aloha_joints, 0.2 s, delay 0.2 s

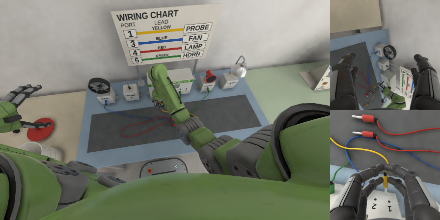R joints -20 13 25 70 117 153 32, 493 -43 68, -13 -2 -99, -23 97 1, 0, tips 19 -7 144, 18 5 143, -18 12 146, -18 -11 146. L joints 63 -20 72 93 160 157 -108, 396 440 348, 70 -11 -71, 69 -15 71, 126, tips 18 74 147, 18 -74 147, -18 -74 147, -18 74 147. Torso joints 751. Base. Head -9 63. Camera 95 -8 775, 45 -7 -89, -15 -99 0
[1.095, -0.357, 1.252, 1.624, 2.800, 2.747, -1.894, 1.00, 0.018, 0.074, 0.147, 0.018, -0.074, 0.147, -0.018, -0.074, 0.147, -0.018, 0.074, 0.147, -0.343, 0.226, 0.434, 1.221, 2.037, 2.676, 0.566, 0.00, 0.019, -0.007, 0.144, 0.018, 0.005, 0.143, -0.018, 0.012, 0.146, -0.018, -0.011, 0.146, 0.751, 0.000, 0.000, 0.000, -0.149, 1.099]

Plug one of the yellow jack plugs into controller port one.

[1.095, -0.357, 1.252, 1.623, 2.800, 2.748, -1.894, 1.00, 0.018, 0.074, 0.147, 0.018, -0.074, 0.147, -0.018, -0.074, 0.147, -0.018, 0.074, 0.147, -0.363, 0.351, 0.301, 1.192, 2.124, 2.615, 0.841, 0.00, 0.019, -0.003, 0.142, 0.018, 0.000, 0.141, -0.018, -0.002, 0.140, -0.018, 0.002, 0.140, 0.751, 0.000, 0.000, 0.000, -0.148, 1.098]
